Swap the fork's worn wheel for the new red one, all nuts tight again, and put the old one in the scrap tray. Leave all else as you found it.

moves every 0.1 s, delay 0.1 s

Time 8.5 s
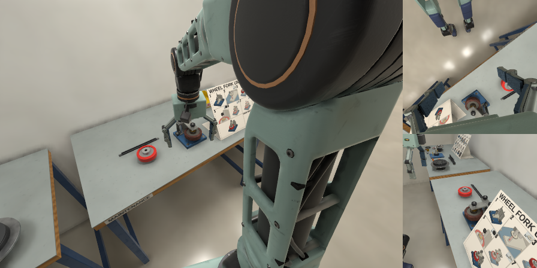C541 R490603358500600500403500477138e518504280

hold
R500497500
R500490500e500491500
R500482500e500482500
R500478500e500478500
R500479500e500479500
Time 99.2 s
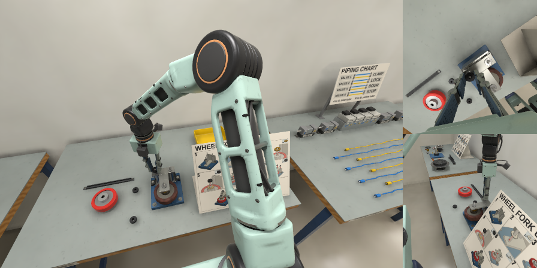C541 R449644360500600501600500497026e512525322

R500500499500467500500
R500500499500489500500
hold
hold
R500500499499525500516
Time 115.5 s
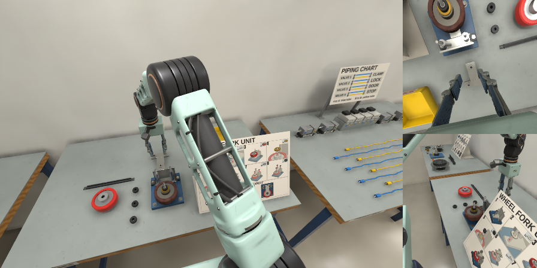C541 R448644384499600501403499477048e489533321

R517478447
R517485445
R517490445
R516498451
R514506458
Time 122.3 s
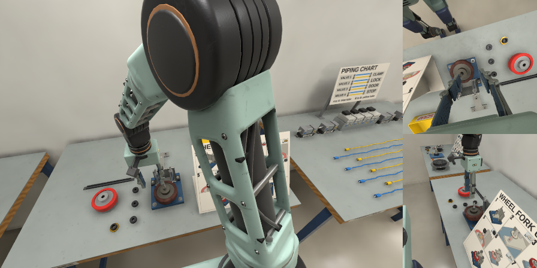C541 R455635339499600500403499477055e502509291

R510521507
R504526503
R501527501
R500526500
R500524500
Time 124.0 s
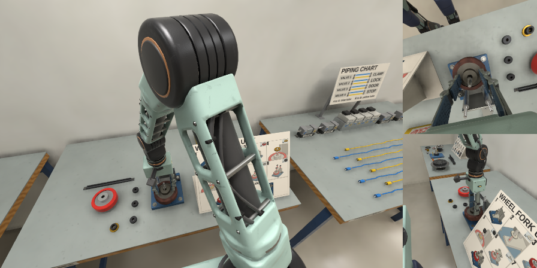C541 R461656343500600500403500477049e496516302

hold
hold
hold
hold
R500491500
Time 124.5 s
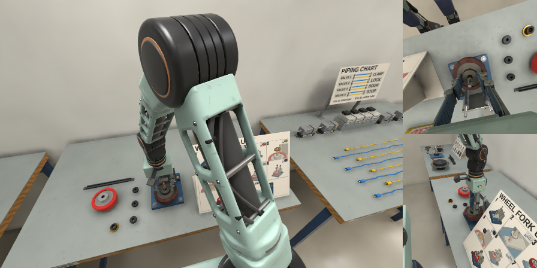C541 R462656343500600500403500477039e496516302

R500481500
R499471500
R499465500
R500464500
R500464500
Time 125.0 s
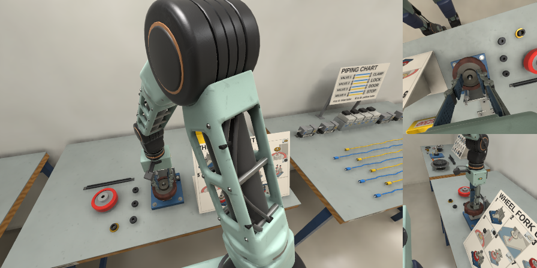C541 R462645343500600500403500477039e500512296

R500466500
R499469500500500500500
R491475498
R481483496
R467492494
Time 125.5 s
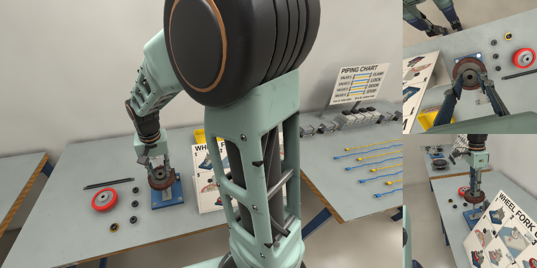C541 R460628343500600500403500477039e507507288

R457498492
R455503491
R459505492
R467506493
R474505494
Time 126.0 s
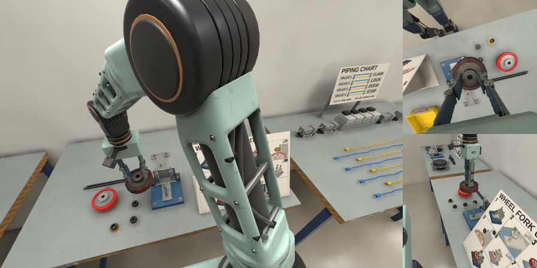C541 R439627339501600500403501477039e497511291

R482503496
R489502498
R495501499
R497500500
R499499500
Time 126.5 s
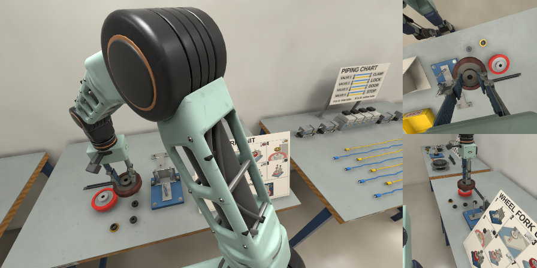C541 R430629337500600500403500477039e492514293

hold
hold
R496501507500494500500
R491505514500487500500
R485512523500477500500
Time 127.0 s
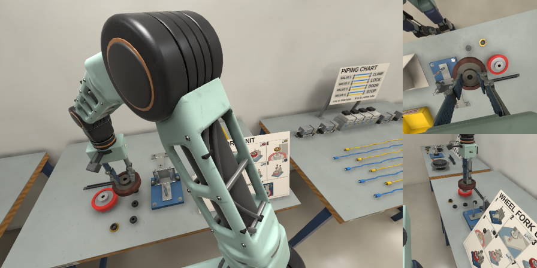C541 R428630339500600500404500471039e491515294

R480519529500469500500
R476525535500465500500
R474530540501463501500
R474531539501463501500
R475530537501463501500
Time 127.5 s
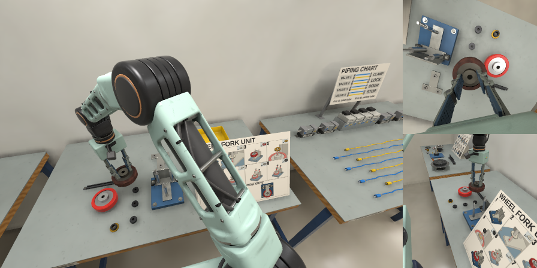C541 R416643357501600499439500421039e481529310

R477526532501463501500
R481522527501463501500
R485517522501464501500
R488513517500467501500
R492508512500475501500
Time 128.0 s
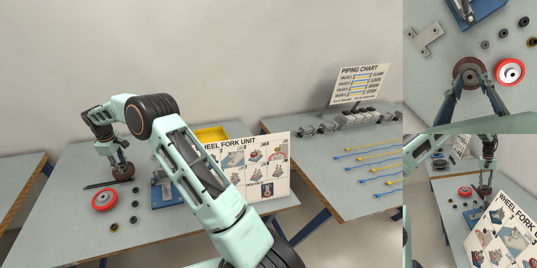C541 R406656372501600500503500400039e473552325

R495505507501485501500
R497501503501494501500
R499500501500498500500
hold
hold
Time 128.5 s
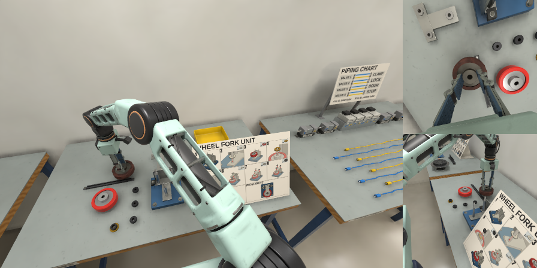C541 R404658375500600500523500403039e472558328

hold
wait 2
R500502500
R500505499
R500506498
R501505496
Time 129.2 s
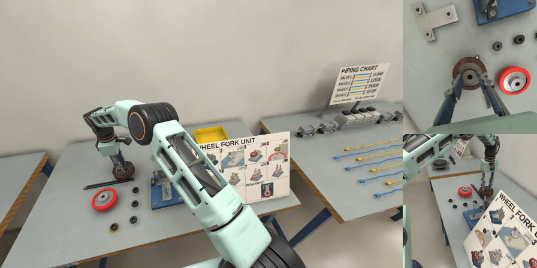C541 R404660374500600500523500403039e472559328

R501502495
R501500494
R501498494
R502498494
R501498495
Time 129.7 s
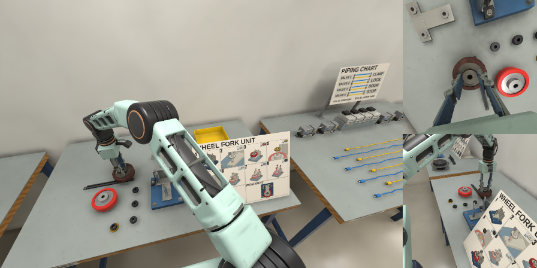C541 R404661372500600500523500403039e472557327

R501498494
R501497496
R501497496
R501497497
R501498497
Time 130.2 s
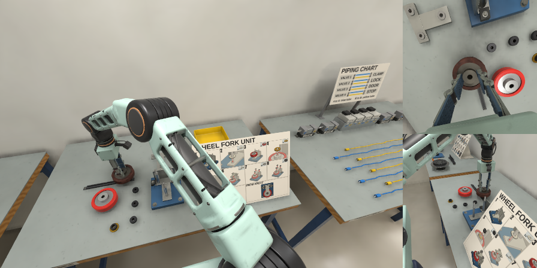C541 R405660369500600500523500403039e473555326

R501497498
R501496498
R500496498
R500496498
R500494499
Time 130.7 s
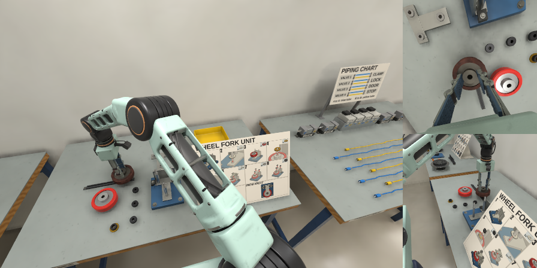C541 R405659368500600500523500403039e473553326

R501493499
hold
hold
R500499500
hold
R501498500
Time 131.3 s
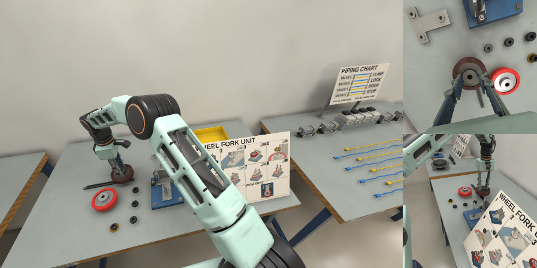C541 R405657368500600500523500403039e474552325

R507498504500502500500
R516497510500505500500
R528495516500508500500
R538492521500511500500
R546491525500512500500
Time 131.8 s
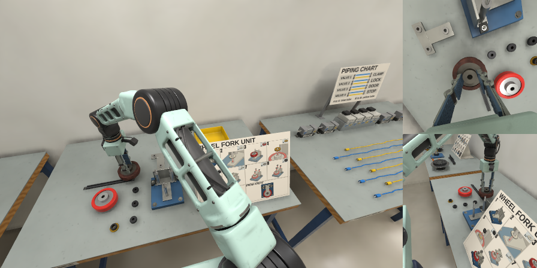C541 R414656373500600500514500401039e478549327

R552490528500513500500
R554490529500513500500
R556490530500513499500
R555491531500513499500
R555491531500513500500
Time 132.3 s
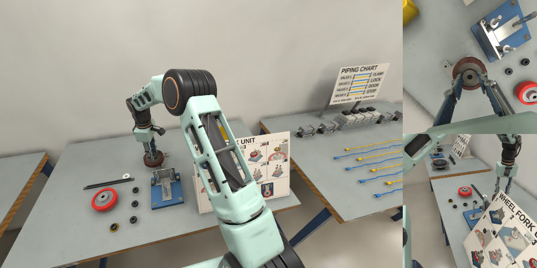C541 R443651389500600500489500401039e493541330

R554492530500512500500
R555491531500513499500
R554492530500513499500
R555493530500513500500
R555494530500513500500
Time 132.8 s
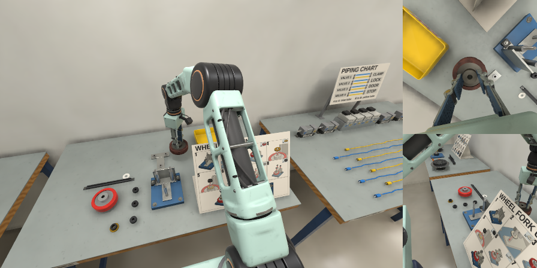C541 R473647406500600500465500406039e507539334

R556494531500513500500
R553496529501513500500
R550498527501513499500
R544500523500512499500
R538502521500513500500
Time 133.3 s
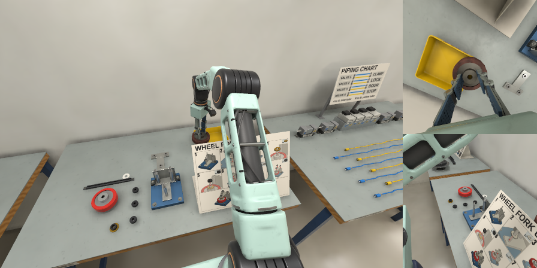C541 R501645422500600500443500418039e519545340

R530503517501513500500
R524504513501511499500
R515503508501508499500
R509502505500506500500
R505500503
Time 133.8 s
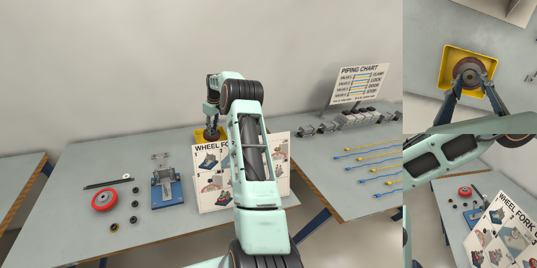C541 R515648429500600500428500431039e524552345

R502501501
hold
hold
hold
R500505500
R500512500
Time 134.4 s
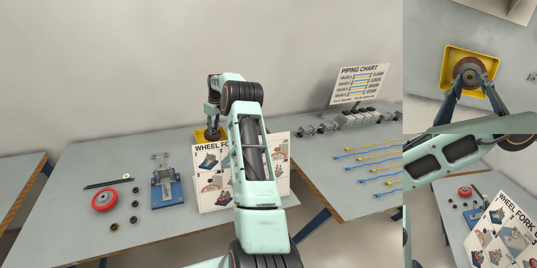C541 R516648429500600500427500432039e525554346

R501520499
R501523500
R500522499
R499518500
R499512499
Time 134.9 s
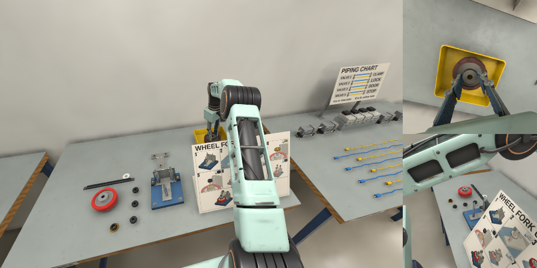C541 R516659429500600500427500432039e525558347

R500507500501500500516
R500503500
hold
hold
hold
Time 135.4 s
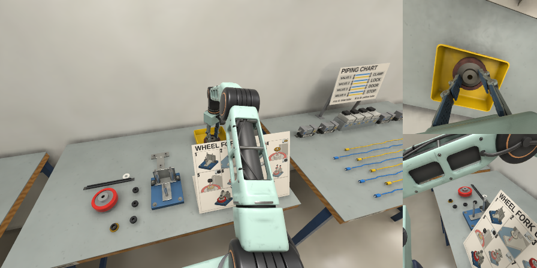C541 R516663430500600501427500432055e525559348

hold
hold
R500493500
R499485499500500500493
R493483496500501500500
R484487491500502500500
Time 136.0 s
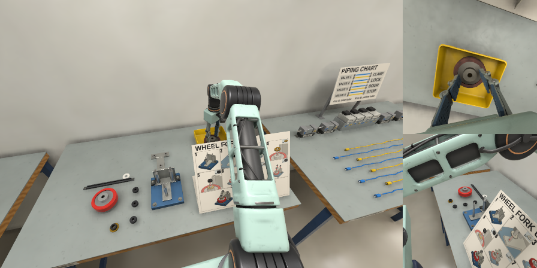C541 R515658429500600501427500432051e525558347

R471491486500504500500
R461494480499506500500
R451496476499506500500
R446499473500506500500
R444500472500507500500
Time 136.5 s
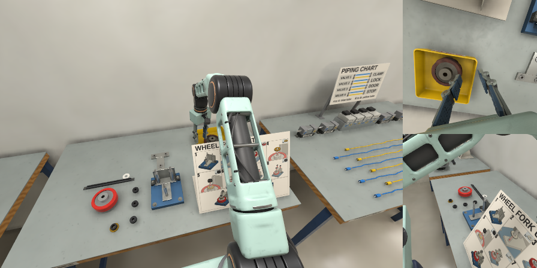C541 R492655418500600500420500440048e513547341

R444501471500507500500
R444503472499506500500
R446505472499506500500
R445506471500506501500
R446505473500506501500
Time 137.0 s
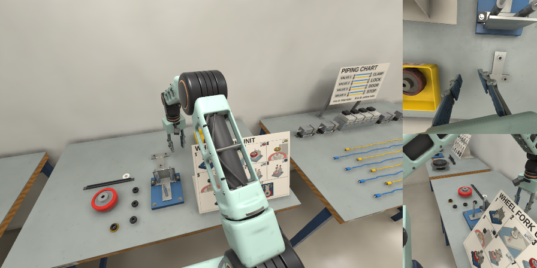C541 R465657403500600500414500449048e500543335

R445506473500506500500
R445508473499507500500
R445508472500507500500
R446508473500506501500
R447508474500506501500
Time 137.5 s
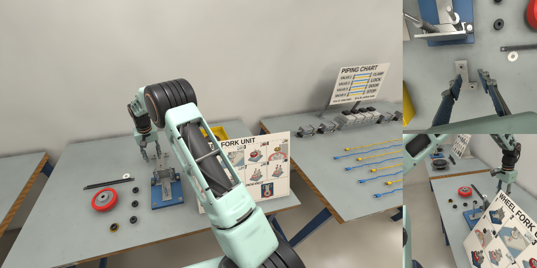C541 R432661387500600500408500461048e480547327

R449509475500506501500
R456509477500506500500
R464509481500506500500
R471509485500506501500
R477508488500506501500
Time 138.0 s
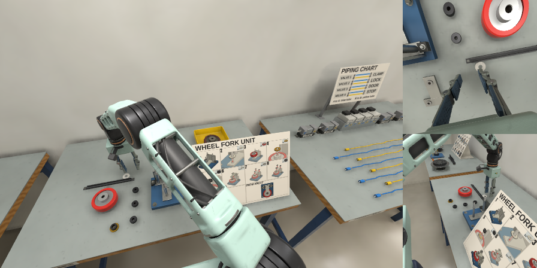C541 R411665376501600500404500471048e468555322

R484506492500505501500
R490504495
R495503498500501500500
R497501499
hold
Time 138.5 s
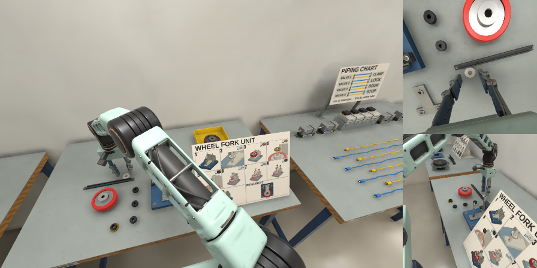C541 R404668373500600500403500477048e464560320

hold
hold
R500504500
R500509500
R500512500
R499511500
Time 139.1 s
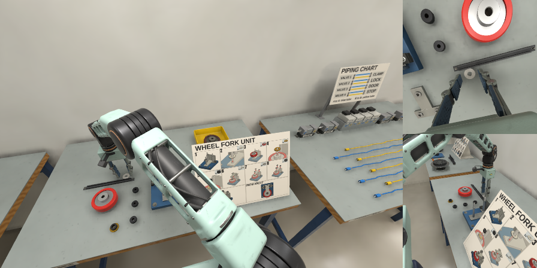C541 R404670373500600500403500477048e463561321

R499508500
R500505500
hold
R500501500
R500501500500500500474
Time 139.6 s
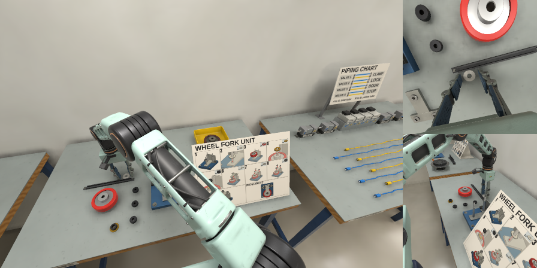C541 R404673373500600500403500477048e463563321

hold
hold
hold
hold
hold
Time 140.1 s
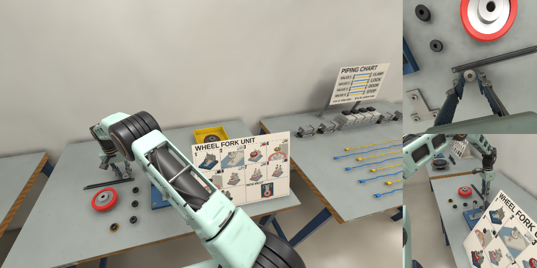C541 R404673373500600500403500477032e463563321

hold
hold
R500492500
R501481500
R503467499
R508458496
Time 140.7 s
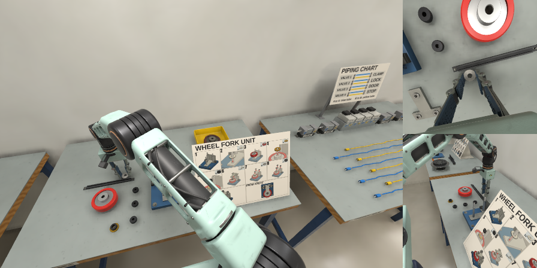C541 R404670373500600500403500477032e464560320

R519453491
R531452485
R542459479
R548468476
R552476474
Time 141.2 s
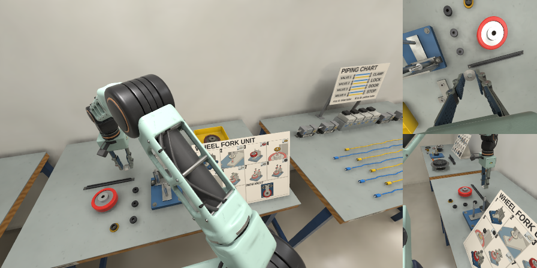C541 R417646366499600501403499477032e475536313

R554482472
R553488472
R551493473
R546498476
R539501479
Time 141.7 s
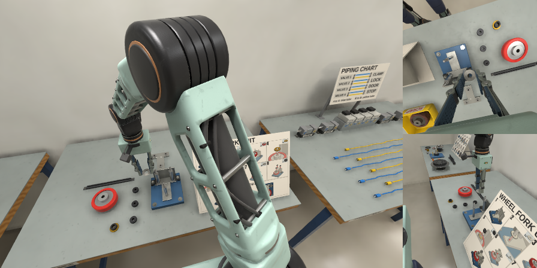C541 R448637350499600501403499477032e497513297

R531504483
R524506487
R515508493
R506508498
R501506500
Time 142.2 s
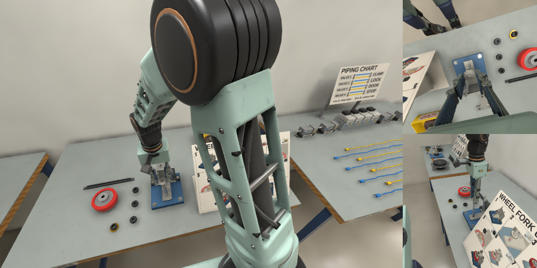C541 R461639344500600500403500477032e502510293

R500503500
hold
hold
hold
R500506500
R500512500
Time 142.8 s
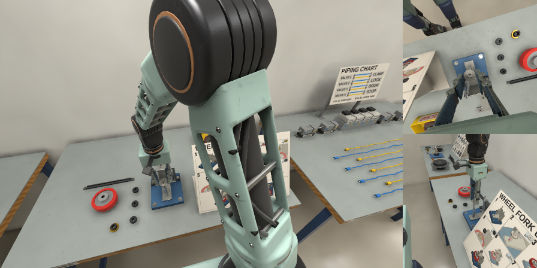C541 R462641343500600500403500477032e502511294

R500515500
R500514500
R500511500
R500508500
R500504500
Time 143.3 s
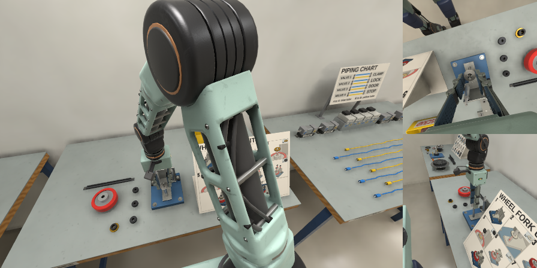C541 R462648343500600500403500477032e499513297

R500502501
hold
R500500500
hold
hold
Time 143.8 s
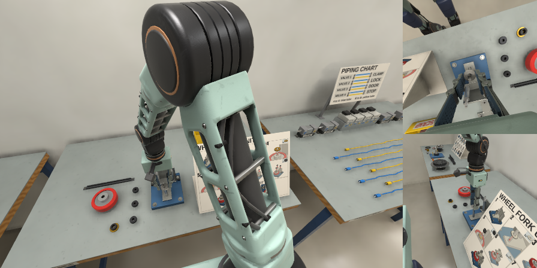C541 R462649343500600500403500477032e499513298

hold
R500502500
R500504501
hold
R500501500
hold
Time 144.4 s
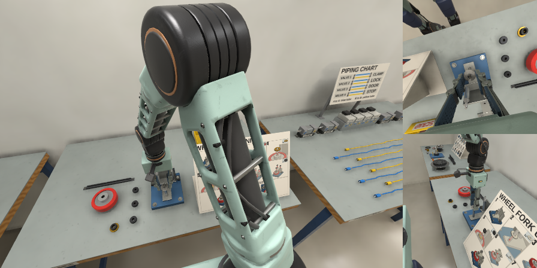C541 R462650344500600500403500477032e498514299

hold
R500508500
R500516500
R499522500
R500525499
